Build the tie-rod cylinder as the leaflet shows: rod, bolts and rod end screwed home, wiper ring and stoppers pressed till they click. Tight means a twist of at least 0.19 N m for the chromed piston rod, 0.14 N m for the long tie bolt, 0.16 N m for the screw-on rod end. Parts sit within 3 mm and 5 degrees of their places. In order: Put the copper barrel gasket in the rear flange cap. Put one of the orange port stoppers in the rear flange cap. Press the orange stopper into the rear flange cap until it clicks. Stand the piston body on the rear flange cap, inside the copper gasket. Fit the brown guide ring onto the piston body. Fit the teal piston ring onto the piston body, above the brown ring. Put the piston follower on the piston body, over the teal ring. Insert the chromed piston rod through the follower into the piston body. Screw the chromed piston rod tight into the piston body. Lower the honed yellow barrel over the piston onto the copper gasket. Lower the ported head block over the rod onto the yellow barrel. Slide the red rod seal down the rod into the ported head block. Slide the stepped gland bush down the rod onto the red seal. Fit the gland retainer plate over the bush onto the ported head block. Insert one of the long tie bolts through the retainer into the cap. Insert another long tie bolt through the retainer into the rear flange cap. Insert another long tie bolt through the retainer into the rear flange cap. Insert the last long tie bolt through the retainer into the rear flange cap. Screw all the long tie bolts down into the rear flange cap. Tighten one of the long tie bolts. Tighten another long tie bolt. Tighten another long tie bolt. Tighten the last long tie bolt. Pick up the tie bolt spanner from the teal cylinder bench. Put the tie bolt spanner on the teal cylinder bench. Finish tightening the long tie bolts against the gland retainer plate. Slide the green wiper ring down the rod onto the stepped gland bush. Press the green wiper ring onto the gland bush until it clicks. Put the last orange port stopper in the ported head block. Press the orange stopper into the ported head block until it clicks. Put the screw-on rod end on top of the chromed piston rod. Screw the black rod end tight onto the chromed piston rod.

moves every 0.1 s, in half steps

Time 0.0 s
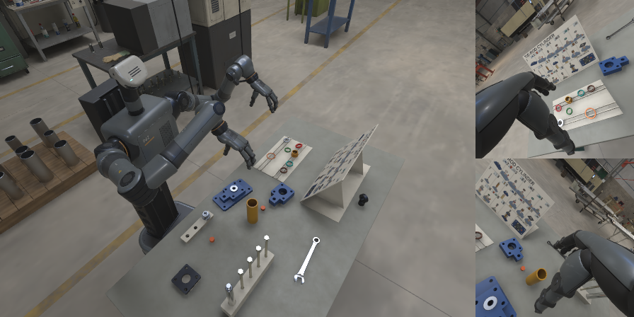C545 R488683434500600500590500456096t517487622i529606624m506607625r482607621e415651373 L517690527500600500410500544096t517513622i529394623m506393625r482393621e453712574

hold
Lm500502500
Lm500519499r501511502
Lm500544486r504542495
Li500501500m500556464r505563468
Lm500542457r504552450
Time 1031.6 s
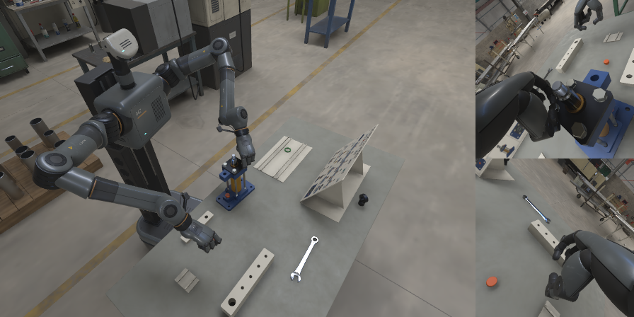C545 R456727366500600500591500460014t517526608i526567609m506544575r487541567e353638382 L492717454499600495466505594000t516463605i525444607m506455564r486457556e471630560

hold
L502502502502502498500
L502502502502504498500
L502502502501504496500
hold
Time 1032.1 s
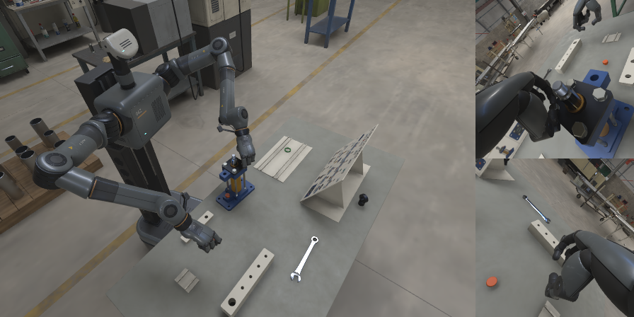C545 R456727366500600500591500460014t517526608i526567609m506544575r487541567e353638382 L492717454499600495467505594000t516464605i525444607m506455564r486457556e470630559

hold
L502502502501504496500
L500502502501506496500
hold
hold
hold
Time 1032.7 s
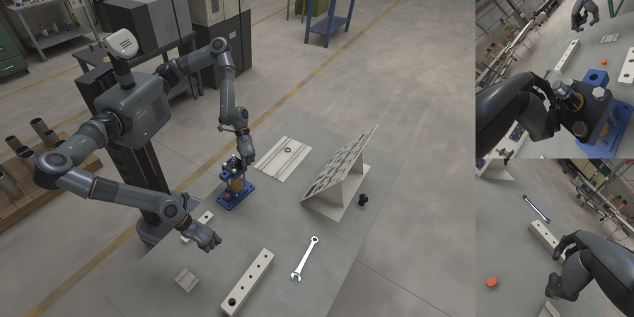C545 R456727366500600500591500460014t517526608i526567609m506544575r487541567e353638382 L492717454499600495469505595000t516464605i525444607m506455564r486457556e470629559

L500502502501504496500
L502502502501506496500e497492494
hold
hold
hold
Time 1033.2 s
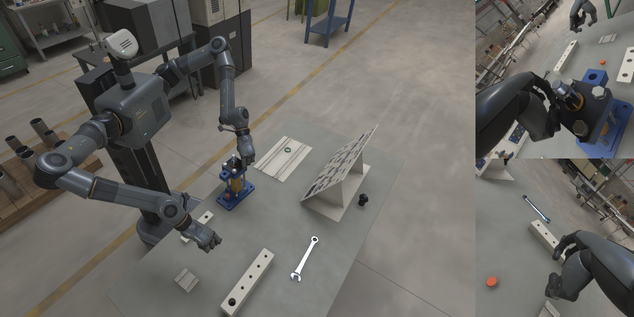C545 R456727366500600500591500460014t517526608i526567609m506544575r487541567e353638382 L492717454499600495471505596000t516464605i525444607m506455564r486457556e470628558

L500502502502504498500
L500502502502506498500
L500502502501506496500
hold
hold
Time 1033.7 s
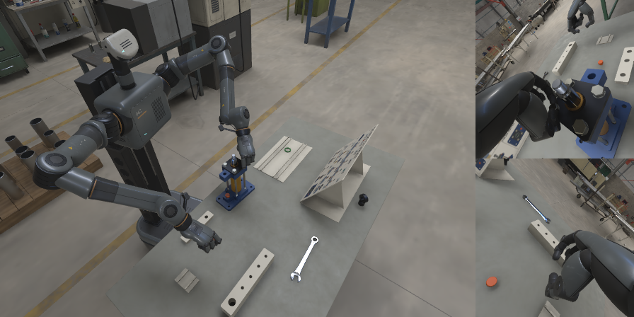C545 R456727366500600500591500460014t517526608i526567609m506544575r487541567e353638382 L492717454499600495474505596000t516464605i525444607m506455564r486457556e469627557

L500502502501504496500t504486494i499514492
Li499515492
L500502502499504496500
hold
Lt504485494
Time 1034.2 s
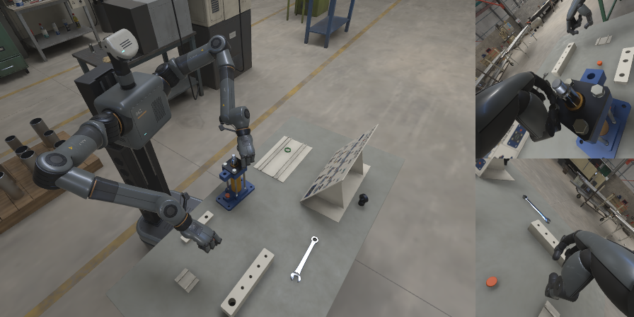C545 R456727366500600500591500460014t517526608i526567609m506544575r487541567e353638382 L492717454499600494475505597000t517464605i525444607m506455564r486457556e469626557

hold
hold
L502502502501504496500
L502502502501506496500
hold
Li499515491
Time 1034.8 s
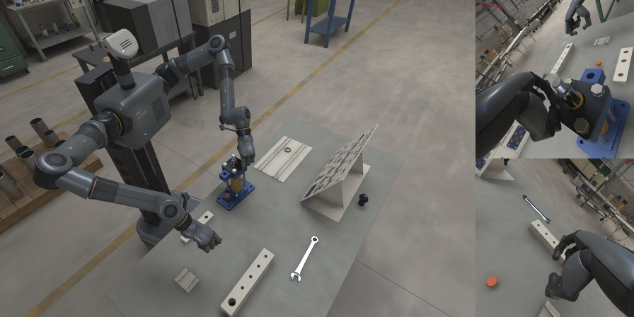C545 R456727366500600500591500460014t517526608i526567609m506544575r487541567e353638382 L492717454499600494477505597000t517464605i525444607m506455564r486457556e469626557

hold
hold
L500502502501504496500
L500502502501506496500
hold
hold
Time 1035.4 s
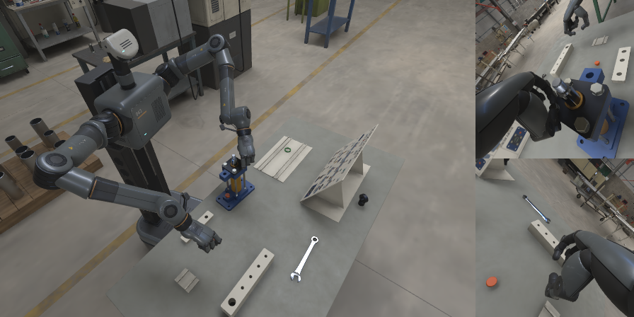C545 R456727366500600500591500460014t517526608i526567609m506544575r487541567e353638382 L492717454499600495479505598000t517464605i525444607m506455564r486457556e469625556

hold
L500502500501506496500
L500502500501508496500
hold
hold
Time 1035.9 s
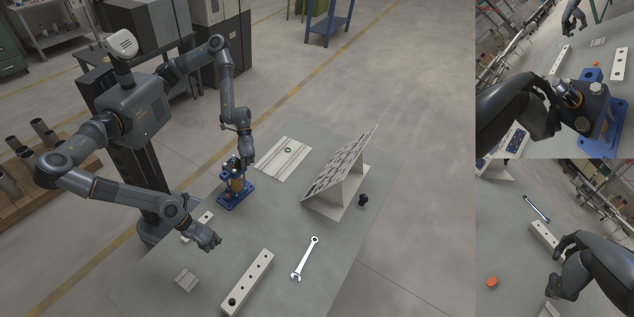C545 R456727366500600500591500460014t517526608i526567609m506544575r487541567e353638382 L492717454498600495481505598000t517464605i525444607m506455564r486457556e469624555

hold
L500502502501504496500
L500502502501506496500e499494494
hold
hold
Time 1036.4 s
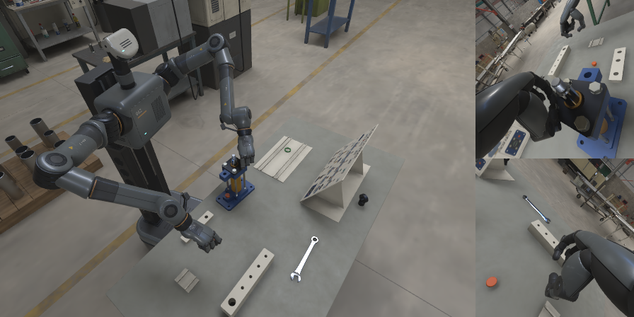C545 R456727366500600500591500460014t517526608i526567609m506544575r487541567e353638382 L492717454498600495483505598000t517464605i525444607m506455564r486457556e469624555

hold
hold
L502502502501506496500
L504502501
hold
L502502502499504496500
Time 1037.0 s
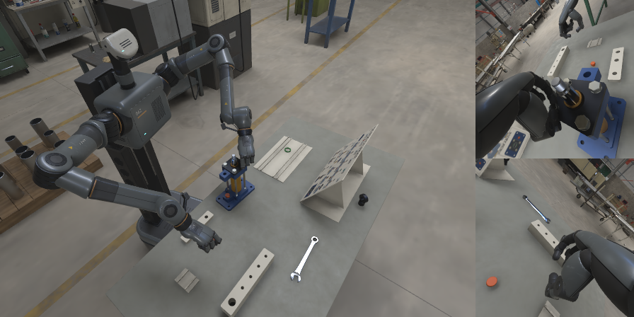C545 R456727366500600500591500460014t517526608i526567609m506544575r487541567e353638382 L492717454498600495485505599000t517464605i525444607m506455564r486457556e469624555

hold
hold
L502502502502504498500
L502502502502506498500
hold
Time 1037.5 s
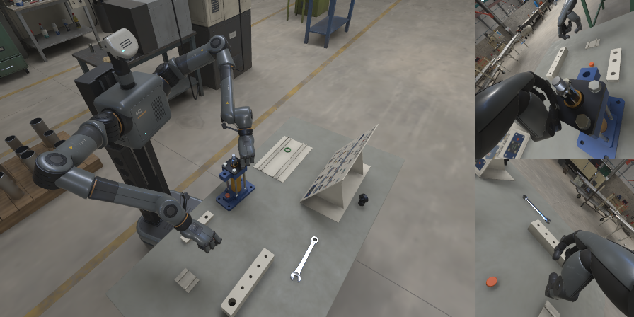C545 R456727366500600500591500460014t517526608i526567609m506544575r487541567e353638382 L492717454497600495488505599000t517464605i525444607m506455564r486457556e469626556

hold
hold
hold
L500502500499504496500
L500502500499506496500
hold
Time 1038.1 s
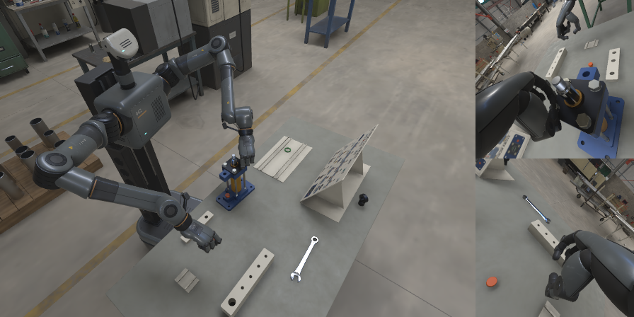C545 R456727366500600500591500460014t517526608i526567609m506544575r487541567e353638382 L492717454497600495489505599000t517464605i525444607m506455564r486457556e470627556

hold
L500502502501504496500
L500502502501506496500
L500502502499506496500
hold
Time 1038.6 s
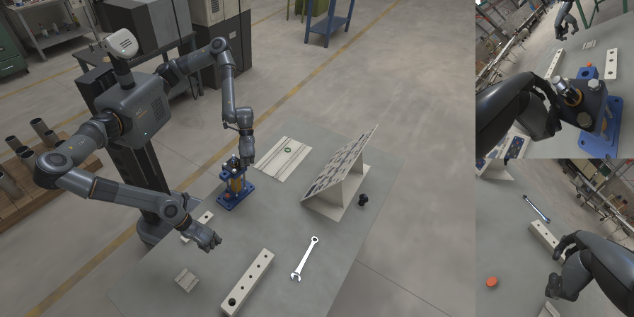C545 R456727366500600500591500460014t517526608i526567609m506544575r487541567e353638382 L492717454498600495492504600000t517464605i525444607m506455564r486457556e470629557

hold
L498504500499504496500
L498502500499508496500
hold
hold
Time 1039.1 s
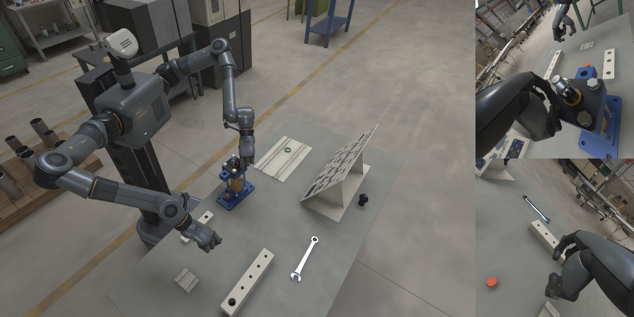C545 R456727366500600500591500460014t517526608i526567609m506544575r487541567e353638382 L492717454497600495495505600000t517464605i525444607m506455564r486457556e471630557

hold
L498502502499504496500
L498502502499506496500
L500502502499506496500
hold
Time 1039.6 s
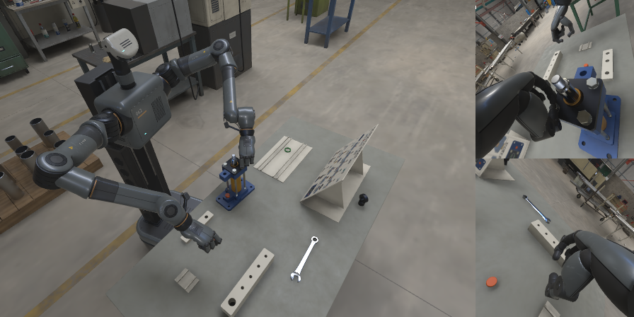C545 R456727366500600500591500460014t517526608i526567609m506544575r487541567e353638382 L492717454497600495497505600000t517464605i525444607m506455564r486457556e471631558

hold
L498504500
hold
hold
L498504502501504496500
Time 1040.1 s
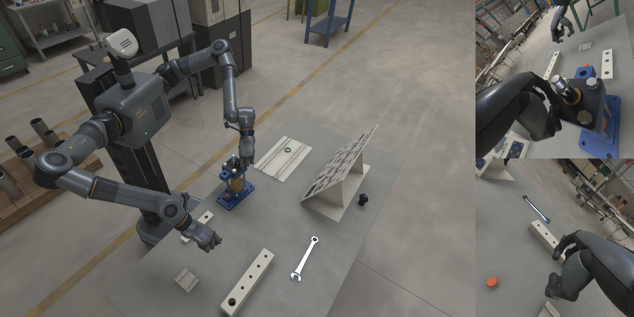C545 R456727366500600500591500460014t517526608i526567609m506544575r487541567e353638382 L492717454498600495497505600000t517464605i525444607m506455564r486457556e471631558

L498502502499508496500
hold
hold
hold
L500502500501504496500
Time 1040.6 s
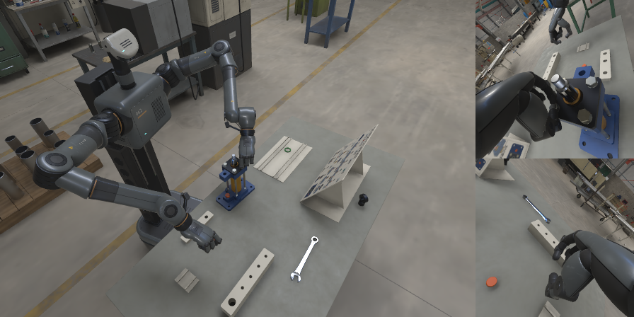C545 R456727366500600500591500460014t517526608i526567609m506544575r487541567e353638382 L492717454497600495500505600000t517464605i525444607m506455564r486457556e472633558

L500504500501506496500
L500502502499506496500
hold
hold
hold
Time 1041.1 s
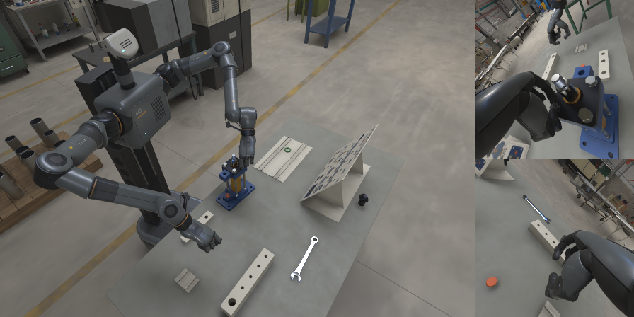C545 R456727366500600500591500460014t517526608i526567609m506544575r487541567e353638382 L492717454497600495502505600000t517464605i525444607m506455564r486457556e472634559

L498504500499504496500
L498504500499508496500
hold
hold
hold
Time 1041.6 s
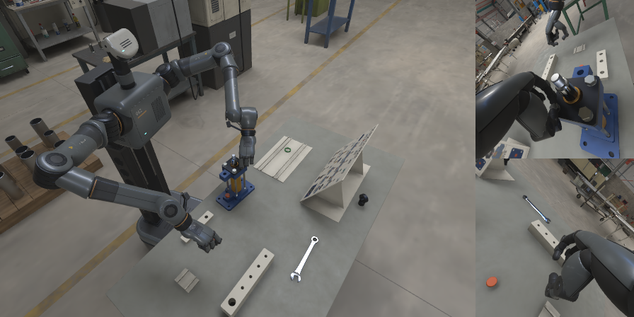C545 R456727366500600500591500460014t517526608i526567609m506544575r487541567e353638382 L492717454497600495505505600000t517464605i525444607m506455564r486457556e472635559

hold
L498504502499506496500t502486495i499514493
L498504502499508496500
hold
hold
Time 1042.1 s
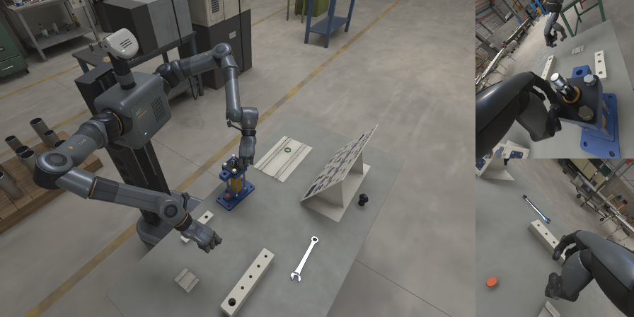C545 R456727366500600500591500460014t517526608i526567609m506544575r487541567e353638382 L492716454497600495508505600000t517464605i525444607m506455564r486457556e473636559

L498504500501506496500
L498504500501508496500
L498504500499508496500
hold
hold
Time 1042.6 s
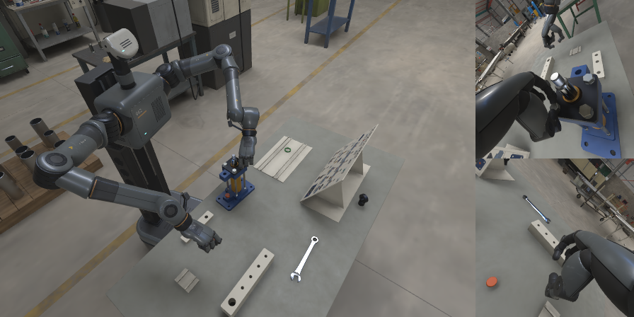C545 R456727366500600500591500460014t517526608i526567609m506544575r487541567e353638382 L492716454497600495512505599000t517465605i525444607m506455564r486457556e473638559

L498504502500504498500
L496504503500508498500
hold
hold
L496504501499506496500
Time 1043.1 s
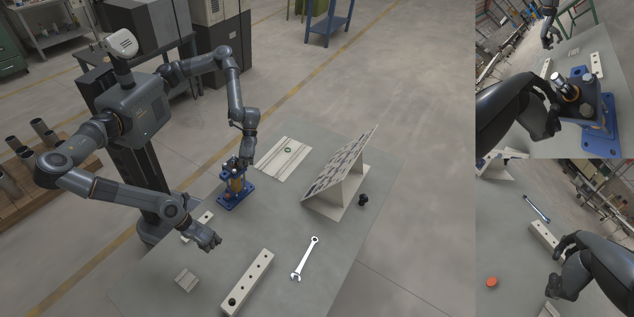C545 R456727366500600500591500460014t517526608i526567609m506544575r487541567e353638382 L492716454497600495514505599000t517464605i525444607m506455564r486457556e473639559

L496504501501510496500
hold
hold
L496504503499506496500
L496504503499508496500
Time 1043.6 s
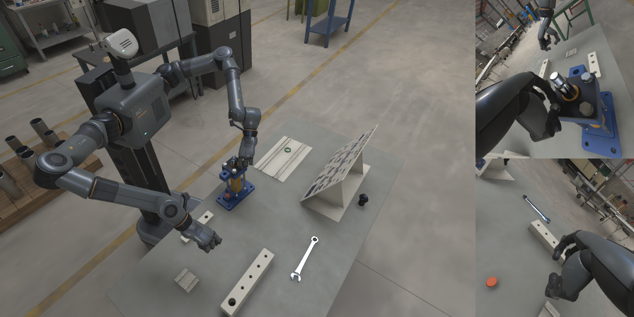C545 R456727366500600500591500460014t517526608i526567609m506544575r487541567e353638382 L492716454497600496518504598000t517464605i525444607m506455564r486457556e473640559

L496504501500508498500
hold
hold
L494504503499502496500
Lt503484493i499516491
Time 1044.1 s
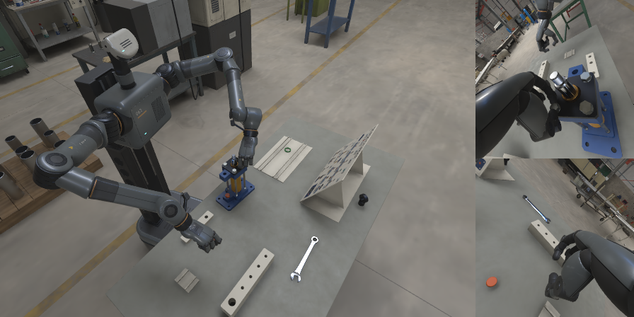C545 R456727366500600500591500460014t517526608i526567609m506544575r487541567e353638382 L492716454497600496520505598000t517464605i525444607m506455564r486457556e474641559

L496504503499504496500t504483492i499517490
Lt504482492
L496504503i499517490
L496504503500504498500
hold
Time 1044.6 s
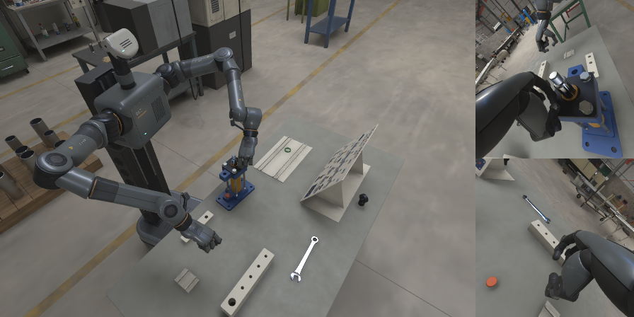C545 R456727366500600500591500460014t517526608i526567609m506544575r487541567e353638382 L492716454497600496521505598000t517464605i525444607m506455564r486457556e474641559

hold
L496504501499504496500
hold
L496504503499504496500
hold
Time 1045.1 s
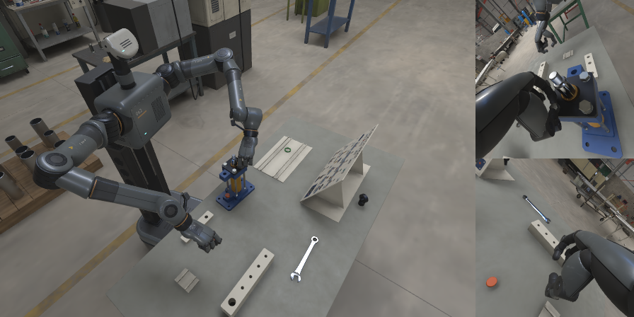C545 R456727366500600500591500460014t517526608i526567609m506544575r487541567e353638382 L492716454497600496523505597000t517464605i525444607m506455564r486457556e474642558

hold
L496504503499504496500
hold
hold
hold
L496504503499506496500
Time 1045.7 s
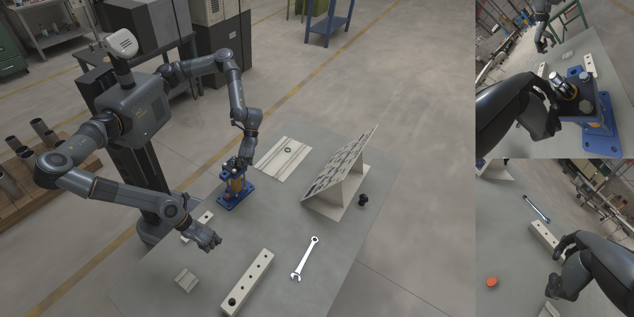C545 R456727366500600500591500460014t517526608i526567609m506544575r487541567e353638382 L492716454497600496524505597000t517464605i525444607m506455564r486457556e474642558

L496504503499510496500t501498501i500503500m500501510r500503510
Lt502491497i499510495m500501508r500503507
Lt503484493i499516491m500500503r500501503
Lm500500497r500500497
hold
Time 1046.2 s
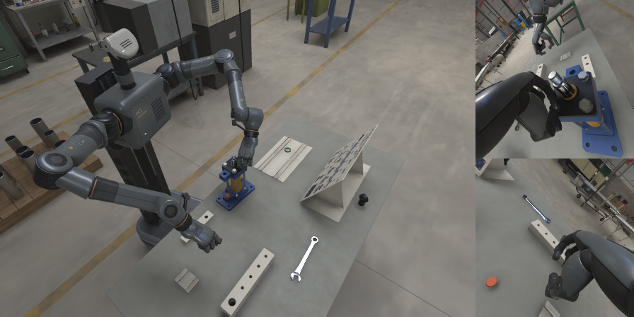C545 R456727366500600500591500460014t517526608i526567609m506544575r487541567e353638382 L492716453497600496527505596000t518464605i525444607m506456569r487459561e474643558

Lm500500497r500500497
L496504503499504496500m500500497
L496504503499508496500m500500497r500499498
Lm500499498r500499498
Lm500499498
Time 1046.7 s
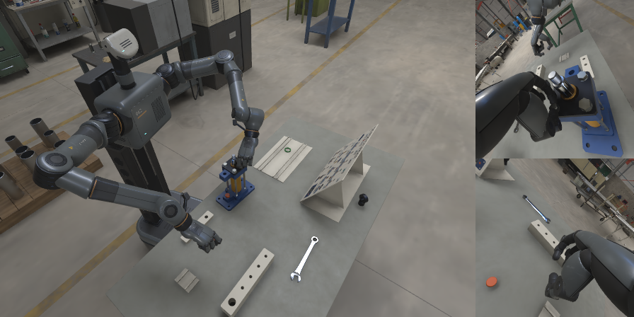C545 R456727366500600500591500460014t517526608i526567609m506544575r487541567e353638382 L491716453496600496529505596000t518464605i525444607m506455564r487458557e474644558

Lr500499499
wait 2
L498504502499506496500
L498504502499508496500
hold
Lt502485493
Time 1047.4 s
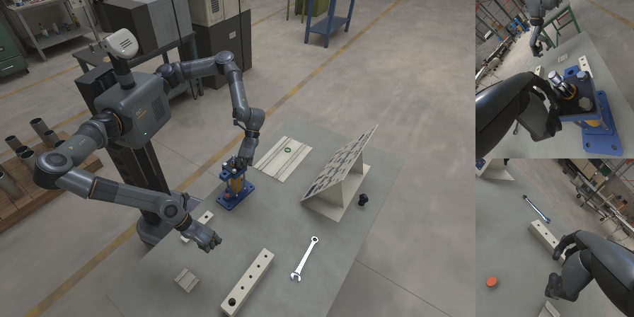C545 R456727366500600500591500460014t517526608i526567609m506544575r487541567e353638382 L491716453496600496531505595000t518464605i525444607m506455563r486458557e474645557

hold
L496504503
hold
L496504503499506496500
L496504503499510496500
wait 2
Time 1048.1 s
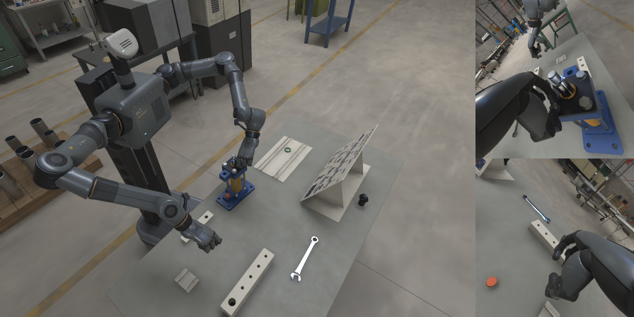C545 R456727366500600500591500460014t517526608i526567609m506544575r487541567e353638382 L491716453496600497534505594000t518465605i525444607m506455563r486458557e475646557

hold
L496504503499506496500
L496504503499508496500
L496504503499508496500
Le500496498
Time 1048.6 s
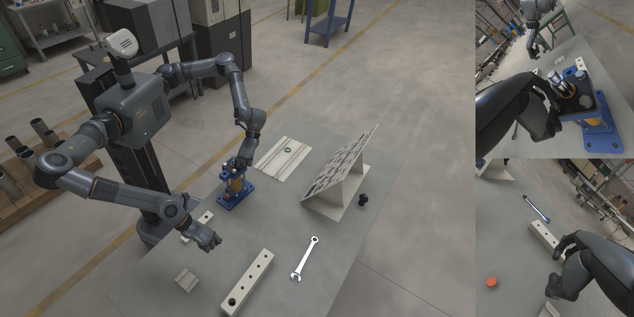C545 R456727366500600500591500460014t517526608i526567609m506544575r487541567e353638382 L492716453496600497537504593000t518465605i525444607m506455563r486458557e475646556

hold
hold
hold
hold
L496504503499504496500
L496504503499506496500t503483493
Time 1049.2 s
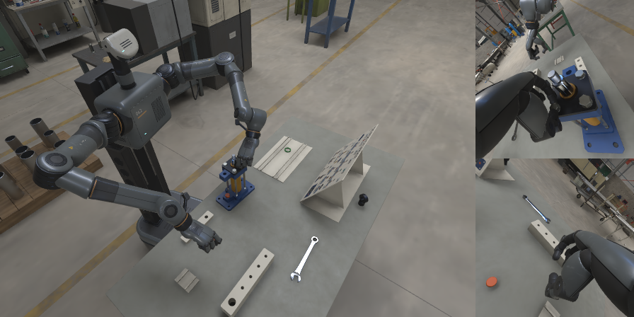C545 R456727366500600500591500460014t517526608i526567609m506544575r487541567e353638382 L492716453496600497538504592000t518465605i525444607m506455563r486458557e475646556

hold
hold
L494504503499506496500
L494504503499508496500
hold
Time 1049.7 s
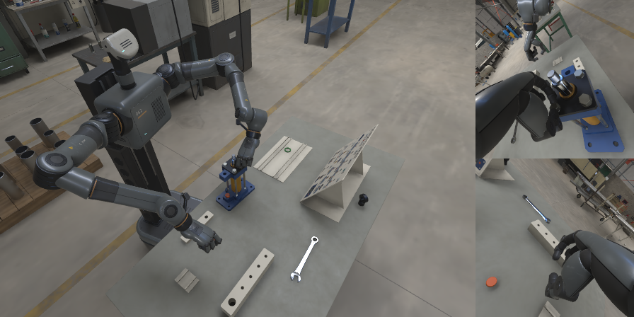C545 R456727366500600500591500460014t517526608i526567609m506544575r487541567e353638382 L492716453496600497541505591000t519465605i525444607m506455563r486458557e475646555

hold
L494504503497506496500
L494504503497508496500
L496504503499506496500
hold
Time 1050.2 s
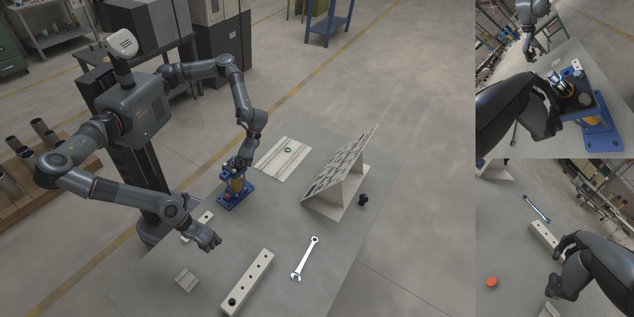C545 R456727366500600500591500460014t517526608i526567609m506544575r487541567e353638382 L491716453496600497543505590000t519465605i525444607m506455563r486458557e475647555

hold
L496504503497506496500
L494504503497508496500
hold
hold
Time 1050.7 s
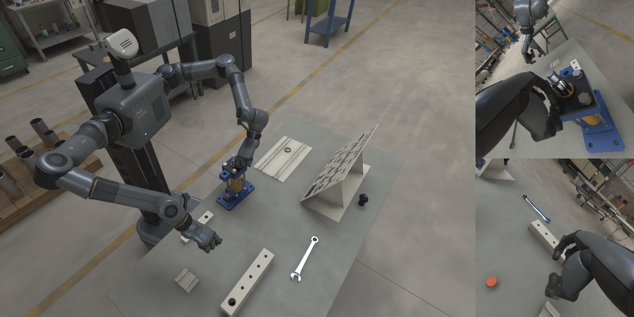C545 R456727366500600500591500460014t517526608i526567609m506544575r487541567e353638382 L491716453496600497545505589000t519465605i525444607m506455563r486458557e475648555

L496504503
hold
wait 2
L496502503499500496500t501485494i499515492
L496502503499496496500t500492497i499508496m500501504r500501503
L496498503497492496500t499502501i500497500m500501509r500500506
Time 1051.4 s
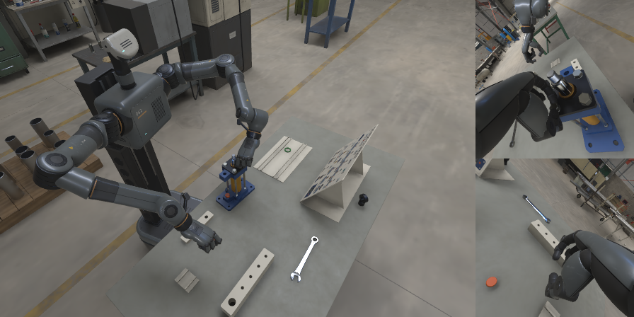C545 R456727366500600500591500460014t517526608i526567609m506544575r487541567e353638382 L491716453496600497544504590000t519465605i525444607m506455563r486458557e475647555

L496492503497494496500t499506502i501492502m500499508r500502509
L496486503497496496500t499507503m500500506
L496480501i501495502m500500504r500501504
L496480503
L500482500
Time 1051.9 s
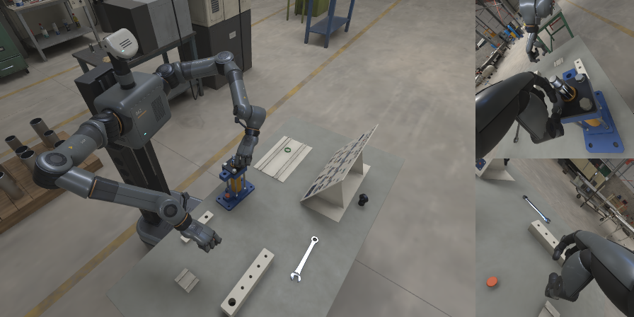C545 R456727366500600500591500460014t517526608i526567609m506544575r487541567e353638382 L491713454497600496540505592010t518472608i526436609m506456574r487460566e474645557

L502490500
Lt500499500i500501500
hold
hold
L502504500504488497500e496482501
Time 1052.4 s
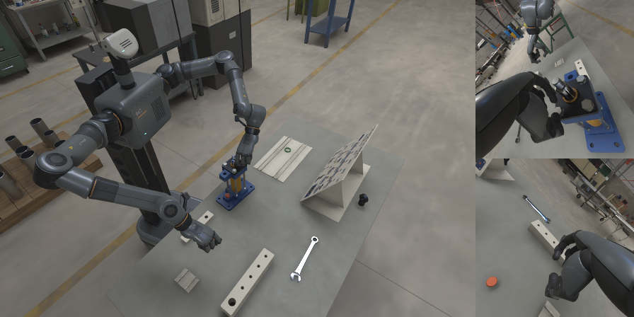C545 R456727366500600500591500460014t517526608i526567609m506544575r487541567e353638382 L491712454498600496540505592009t518471608i525436609m506456575r487460566e474644557

L506508499506474497500
L504510501504468497500
L500512502500468500500
L500510502498478500500e494476503
L500510502500490500500e497486496
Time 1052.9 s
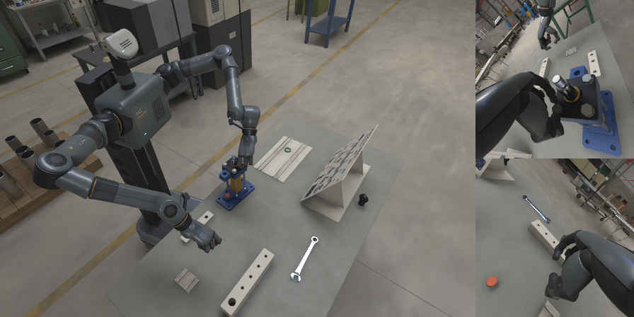C545 R456727366500600500591500460014t517526608i526567609m506544575r487541567e353638382 L492715454499600498516502599008t518471608i525436609m506456575r487460566e473637558

L500508500500496500500
hold
L500502500
hold
hold
hold
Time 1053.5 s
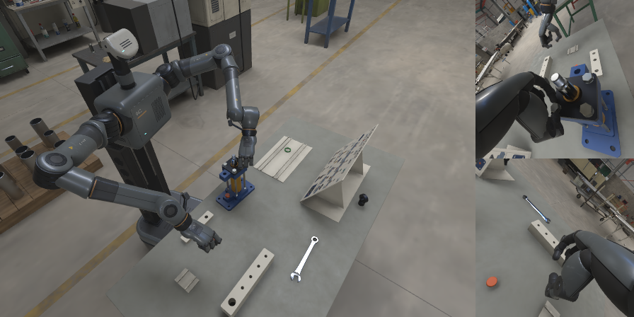C545 R456727366500600500591500460014t517526608i526567609m506544575r487541567e353638382 L492716454499600498514502599008t518471608i525436609m506456575r487460566e473637558

Li500501500
Lt500496500i500505500
hold
Li500505500
Lt500497500i500505500
L502504502i499506500
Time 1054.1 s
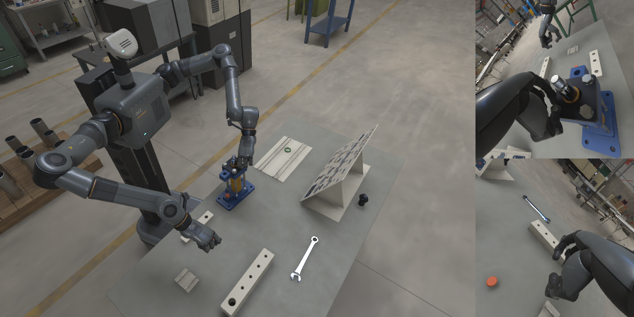C545 R455727366500600500591500460014t517526608i526567609m506544575r487541567e353638382 L491715454499600498515502599004t517469608i525441610m506456575r487460566e473637558

L504508501i500503500
Lt501500499i500502498
L506512501t501495498i499507496m500500499r500500499
L504512501t502491496i499511494m500500497r500500497
Lt502488495i499512494
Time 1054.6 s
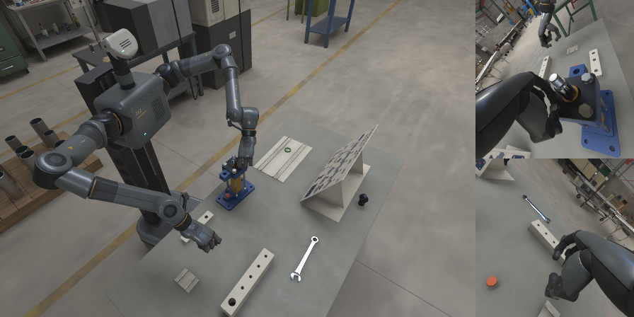C545 R455727366500600500591500460014t517526608i526567609m506544575r487541567e353638382 L492716454499600498514502599001t517468606i525444608m506456574r487459565e473637558

Lt502490497i499510496m500500497r500500497
Lm500500497r500500497
Lm500500497
Lm500500497r500500497
Lm500500497
